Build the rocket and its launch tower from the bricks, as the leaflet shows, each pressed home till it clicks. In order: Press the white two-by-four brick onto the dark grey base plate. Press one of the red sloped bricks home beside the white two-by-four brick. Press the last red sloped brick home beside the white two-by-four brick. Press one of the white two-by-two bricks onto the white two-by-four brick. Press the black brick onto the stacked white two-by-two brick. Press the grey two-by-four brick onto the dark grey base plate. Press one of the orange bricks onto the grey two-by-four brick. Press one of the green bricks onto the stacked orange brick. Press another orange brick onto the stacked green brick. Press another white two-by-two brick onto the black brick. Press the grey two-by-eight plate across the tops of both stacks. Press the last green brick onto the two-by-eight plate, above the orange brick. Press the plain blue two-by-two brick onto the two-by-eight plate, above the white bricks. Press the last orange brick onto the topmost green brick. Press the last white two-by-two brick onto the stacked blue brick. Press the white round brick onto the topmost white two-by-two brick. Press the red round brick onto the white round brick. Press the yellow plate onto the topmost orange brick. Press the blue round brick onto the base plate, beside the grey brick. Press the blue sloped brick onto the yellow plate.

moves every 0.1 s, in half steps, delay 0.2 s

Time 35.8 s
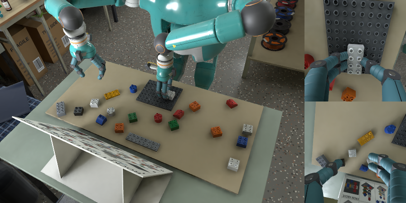C548 R422656426500600500599500488054t500464646i512535646m488535646e389612492 L493686425499600498543502590021t500519645i512481647m488481647e557596403

L500514502
L500514502
L502514500
L502512500
L502514500
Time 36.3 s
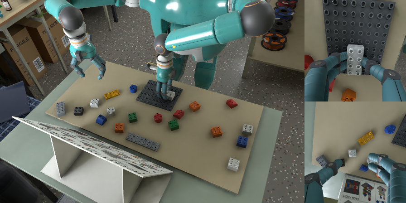C548 R422656426500600500599500488054t500464646i512535646m488535646e389612492 L492687425499600498544502590021t500518645i512481647m488480647e557596403

L500514502
L500514502
L500516502500500500500
hold
hold
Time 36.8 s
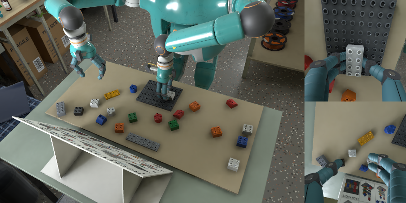C548 R422656426500600500599500488054t500464646i512535646m488535646e389612492 L493687425499600498544502590019t500517644i512480647m488480647e557597403

L500510500t500488496
L500506500t500492498i500509498m500509498
L500502502t500504500i500498499m500498499
L500500502t500506501i500498500m500497500
L500494500t500513501i500491500m500491500
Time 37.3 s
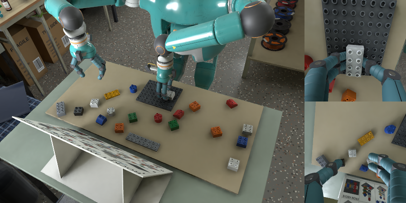C548 R422656426500600500599500488054t500464646i512535646m488535646e389612492 L493687425499600498544502590020t500518645i512480647m488480647e557597403

L500484500t500506500i500497500m500497500
L498474498502500500500t500506500i500495500m500495500
L498470500504500498500t500499500i500501500m500501500
L500474500t500495499i500503499m500504499
L500482498t500497500i500503500m500504500
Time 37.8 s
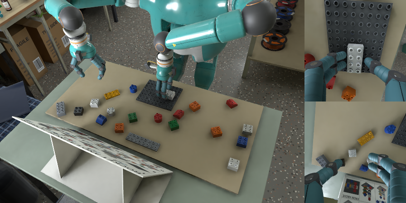C548 R422656426500600500599500488054t500464646i512535646m488535646e389612492 L493684425499600499544501590038t500528645i512473647m488473647e558595403

L500492498t500497499m500503499
Lt500493498i500506499m500506499
Lt500499500i500501500m500501500
L500500500t500496499i500503499m500504499
Lt500498502i500503501m500503501
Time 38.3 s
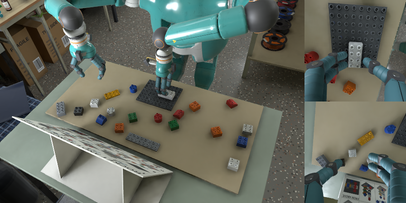C548 R422656426500600500599500488054t500464646i512535646m488535646e389612492 L493680425500600500544500590030t500524644i512476646m488477646e559594404

Lt500498501
Lt500498501i500503501m500503501
Lt500496500i500505500m500505500
Lt500495500i500506500m500505500
Lt500495500i500506500m500505500
